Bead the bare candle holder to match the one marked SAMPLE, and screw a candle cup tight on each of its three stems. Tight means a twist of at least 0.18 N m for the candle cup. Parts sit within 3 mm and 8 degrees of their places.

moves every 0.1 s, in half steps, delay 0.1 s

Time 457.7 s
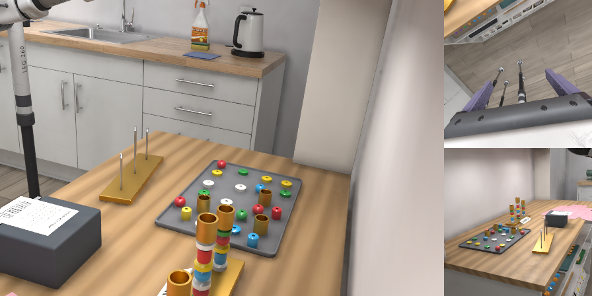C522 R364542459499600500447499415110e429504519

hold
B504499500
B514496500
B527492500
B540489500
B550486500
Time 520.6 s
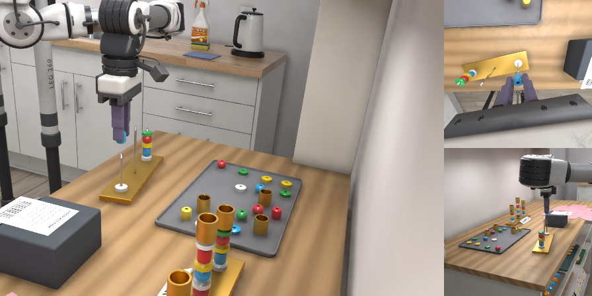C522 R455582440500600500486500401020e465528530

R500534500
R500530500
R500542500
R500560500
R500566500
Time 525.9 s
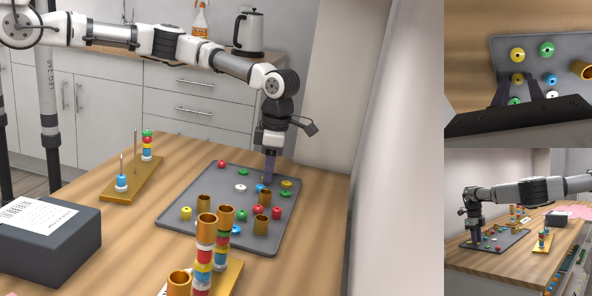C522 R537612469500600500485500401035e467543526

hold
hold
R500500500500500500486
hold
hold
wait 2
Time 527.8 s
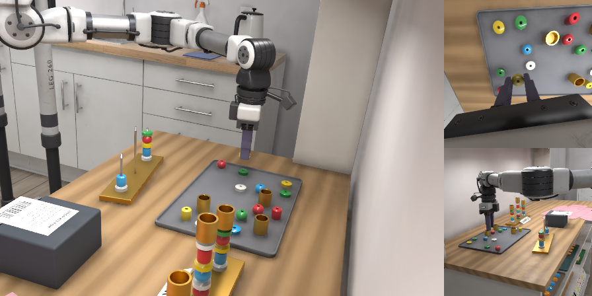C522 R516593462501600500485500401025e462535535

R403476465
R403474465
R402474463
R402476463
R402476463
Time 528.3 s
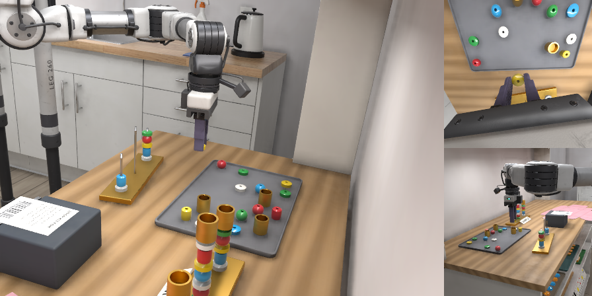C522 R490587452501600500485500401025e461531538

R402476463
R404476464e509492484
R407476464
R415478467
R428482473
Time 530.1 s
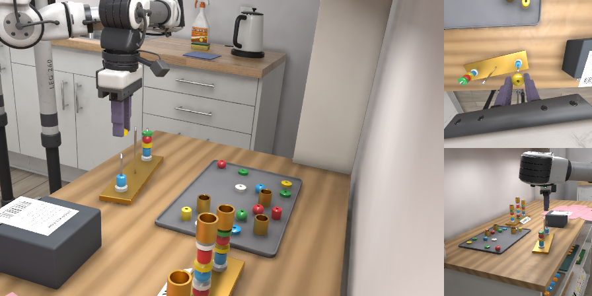C522 R455579440500600500485500401025e465526530

R500542500
R500534500
R500526500
R500530500
R500538500
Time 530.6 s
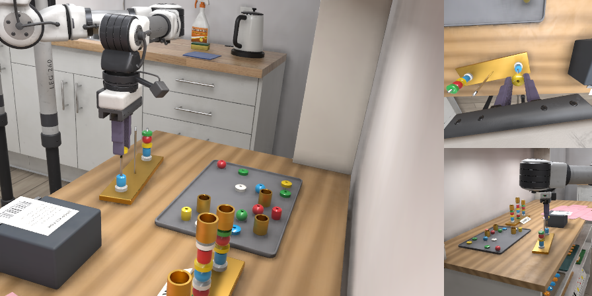C522 R455589439500600500485500401025e465531530

R500544500
R500544500
R500536500
R500522500
R500510500
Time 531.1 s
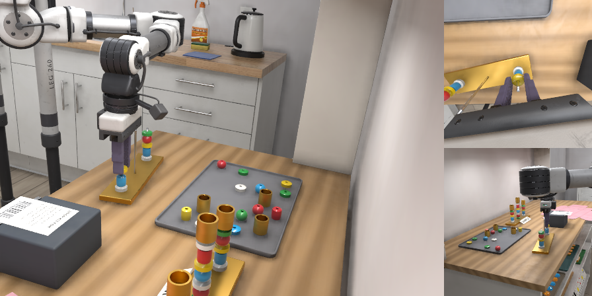C522 R455599439500600500485500401025e465536530

hold
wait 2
R500500500500500500515
R500500500500500500510
hold
hold
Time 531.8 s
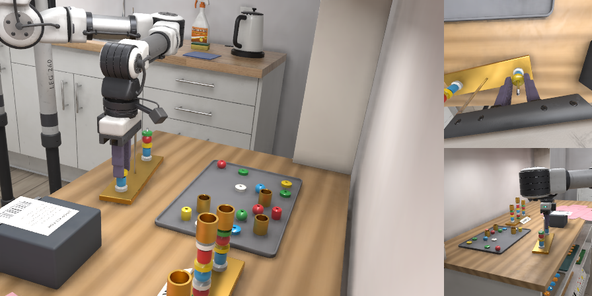C522 R455600440500600500485500401032e465536530

hold
hold
R500492500
R500476500
R500454500
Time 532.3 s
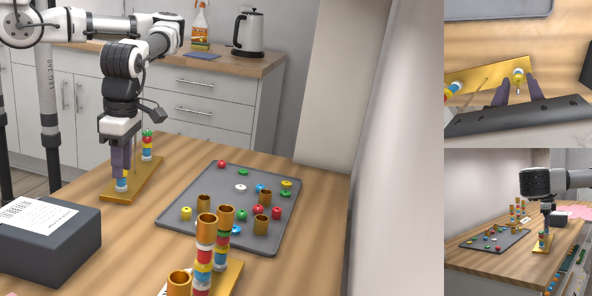C522 R455599439500600500485500401035e465535530

R500432500e499472498
R515432498500498500503e499474498
R543452495500494500500
R570478491500490500500
R591502486500488500500
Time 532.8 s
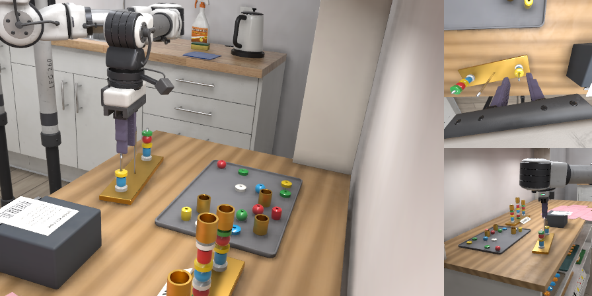C522 R461584439500600500488500401035e465529529

R602518487500486500495
R605526488500486500500
R607530487502484499500
R606532485501484497505
R606532485499484498500
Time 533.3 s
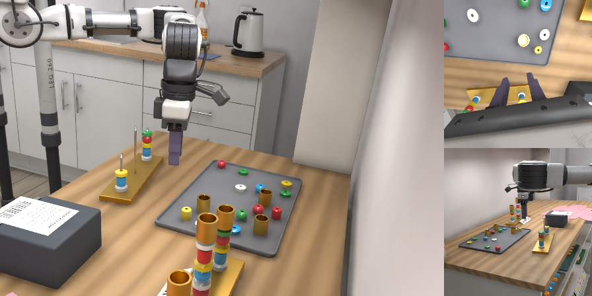C522 R489590435499600500502500400033e468532522

R606532485499484498500
R605532488499482498500
R602532487501484497500
R592528488501486497500
R578524489499486498500
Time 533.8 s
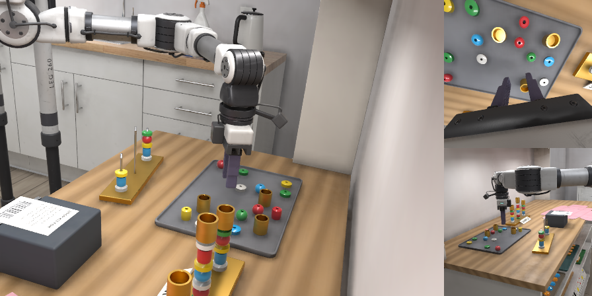C522 R516598431499600500517500401033e472536508

R560518492499486498500
R538512495501488497500
R521506497501492497500
R510502497
hold
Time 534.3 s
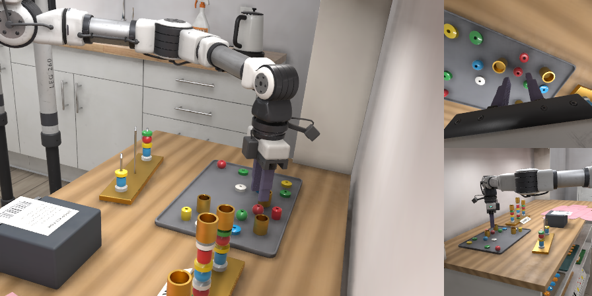C522 R528602430500600500527500404033e473537501

hold
hold
hold
R498514501
R496528502
R496538502
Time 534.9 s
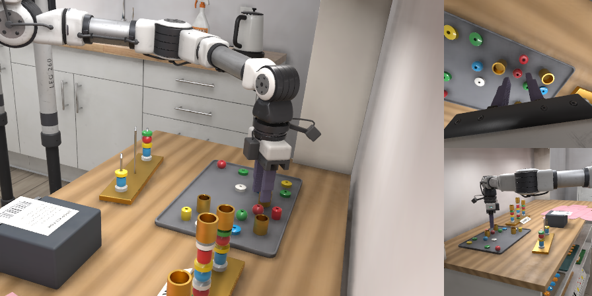C522 R528604430500600500527500404033e473539501

R498538501
R500530500
R500518500
R500508500
hold
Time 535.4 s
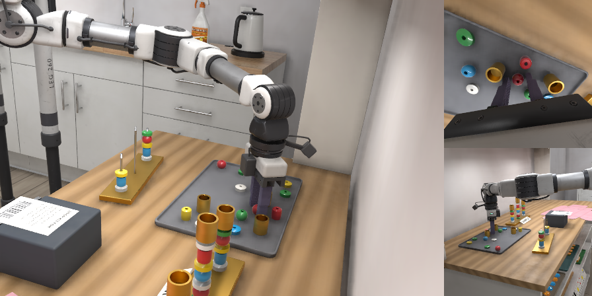C522 R527611430500600500527500404033e472542501

hold
R500500500500500500486
hold
hold
hold
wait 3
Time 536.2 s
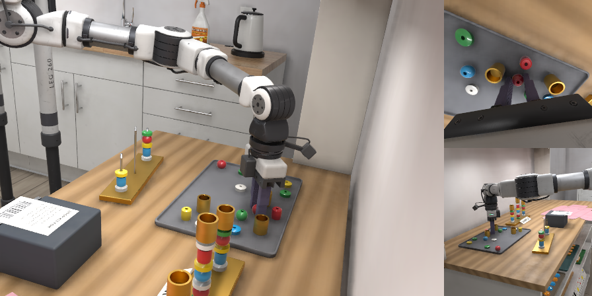C522 R527612430500600500527500404023e472542501

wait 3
R500486500
R500468500
R491448500500504500500e500480512
R475436505500508500500e499476523
R448440508500510500500
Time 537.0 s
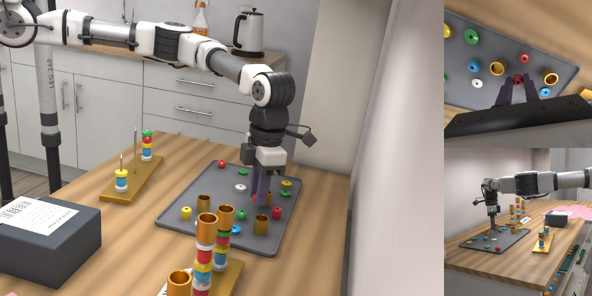C522 R525601430500600500524500403023e472538504

R421452510500510500500
R407464513501512502500
R400470514499512503500
R399472512499514503500
R399472512501514502500
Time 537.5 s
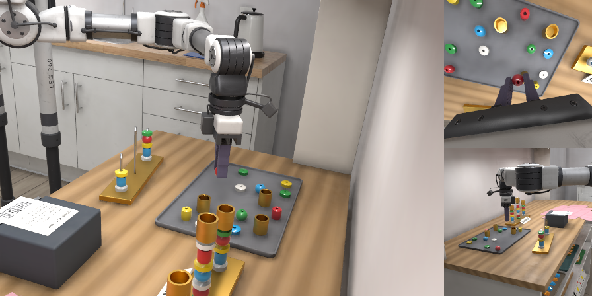C522 R501591433501600499513499401023e469532519

R399472512501514502500
R399472512499514503500
R399472512499514503500
R399472512501516502500
R404474512501514502500e493494516
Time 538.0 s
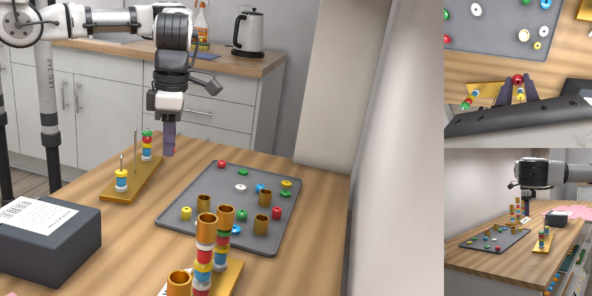C522 R474583437501600500499500400023e466527528

R412476510501514502500e495496512
R427480508501512502500
R442484507501512502500
R462490505501510502500
R478494501499508503500
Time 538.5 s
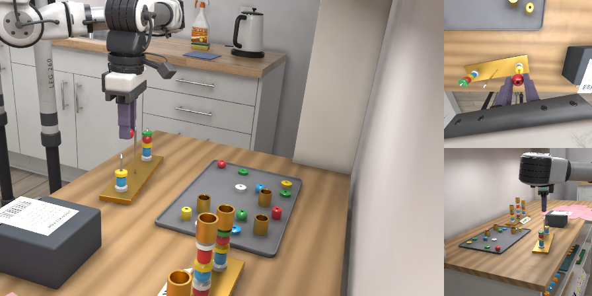C522 R456578439501600500488500401023e465525530

R488496500498506501500
R496498500500502500500
hold
hold
hold
hold
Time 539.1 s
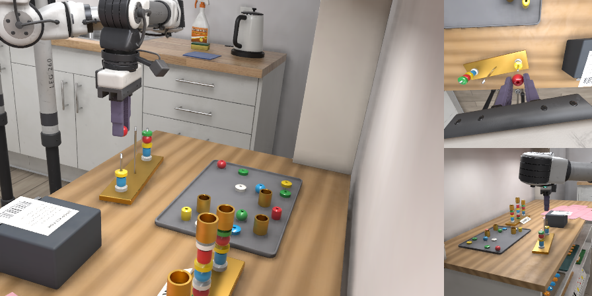C522 R455578439500600500486500401023e465525530

hold
R500518500
R500534500
R498542501
R498540501
R499534498
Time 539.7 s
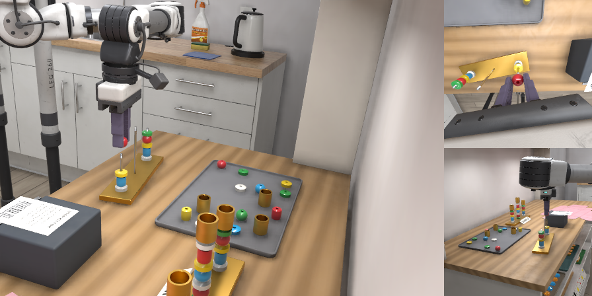C522 R455586440500600500486500401023e465529530

R500528500
R500534500
R500544500
R500540500
R500526500
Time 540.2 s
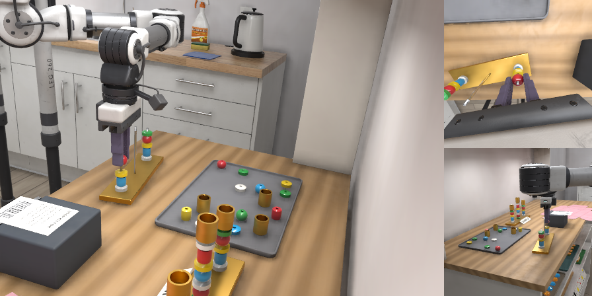C522 R455596439500600500486500401023e465534530

R500512500
hold
hold
R500500500500500500515
R500500500500500500510
hold
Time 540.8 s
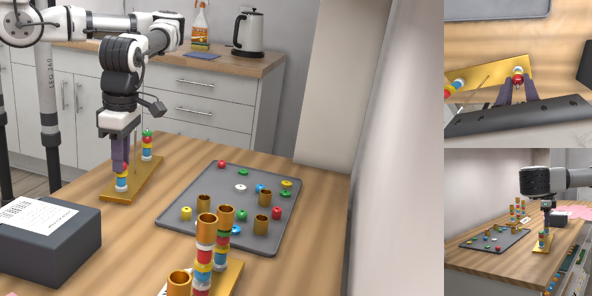C522 R455597439500600500486500401029e465535530

hold
hold
hold
R500498500
R500484500
R500468500
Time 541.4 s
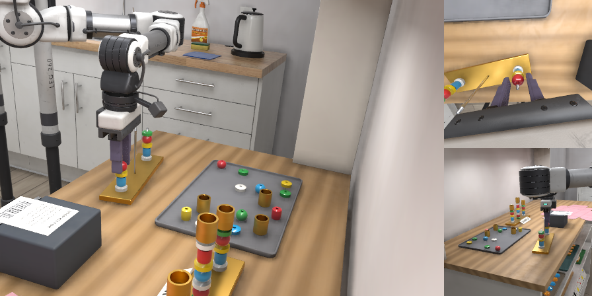C522 R455597439500600500486500401033e465534530

R504448503
R514438508500500500505
R539454522
R565480535
R582504546e478512542
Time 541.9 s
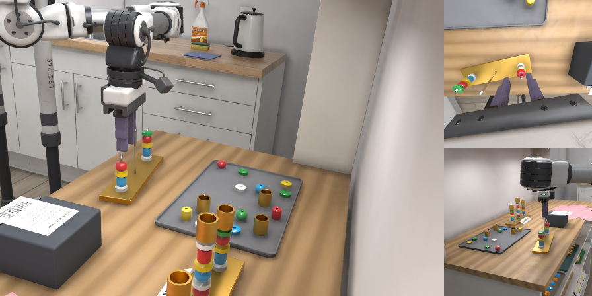C522 R460585443500600500486500401033e462528535

R590518551e478524542
R594526553500500500497e481520531
R594528553e483516528
R593530552
R593530552
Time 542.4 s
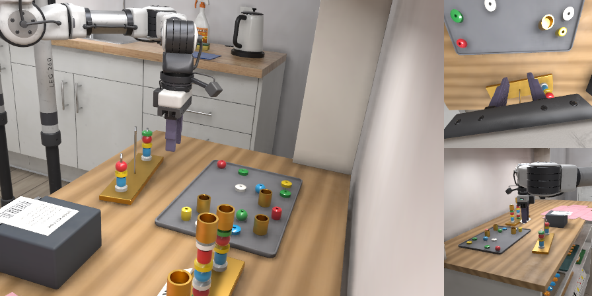C522 R485590456499600499486499401038e457533544

R593532552
R593528552
R590528551
R586528548
R575524541
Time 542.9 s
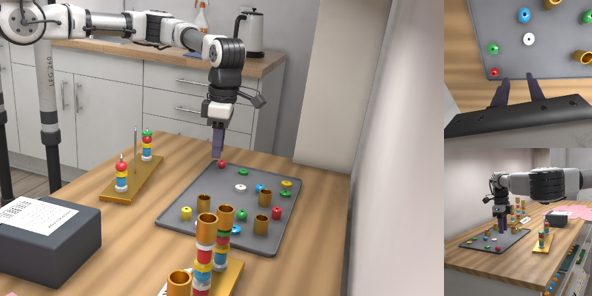C522 R510598470499600499486499401035e457537544

R561518532e508514489
R542512522
R527508512
R515502506
hold
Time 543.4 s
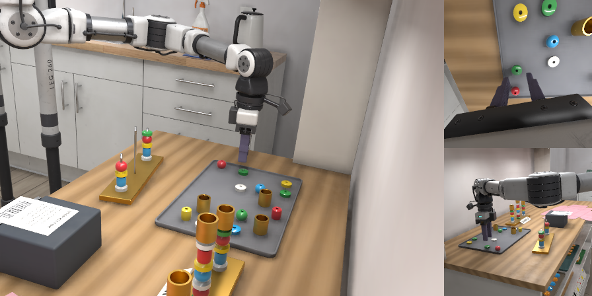C522 R522602477500600499486499401035e459539542

hold
hold
hold
R502514499
R503528501
R502538499
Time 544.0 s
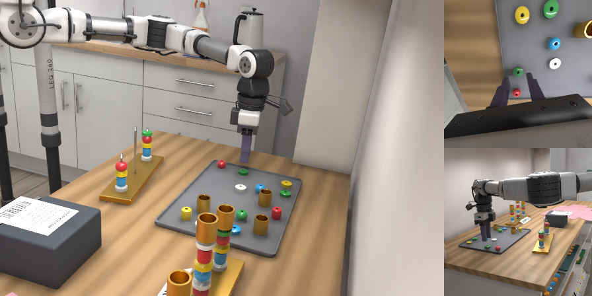C522 R523604477500600500486500401035e459540541

R502538499
R500530500
R500520500
R500510500
hold
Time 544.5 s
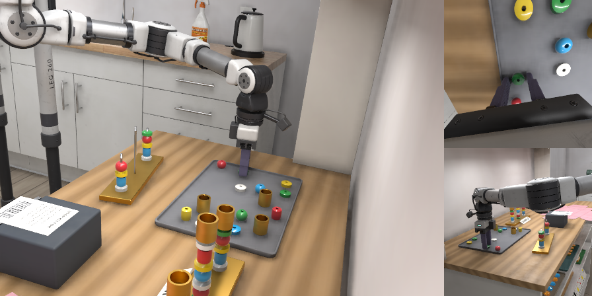C522 R523612477500600499486499401035e459543541

hold
R500500500502500499486
hold
hold
hold
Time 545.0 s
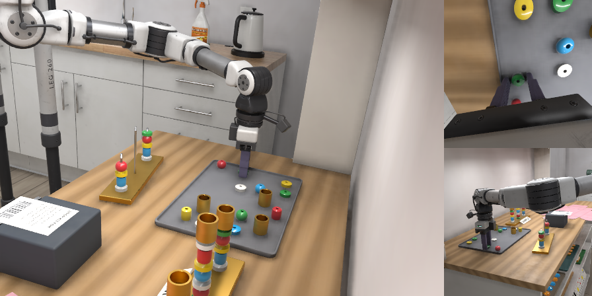C522 R523612477501600500486500401035e459543541

hold
hold
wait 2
R500484500
R497466499
R490446494
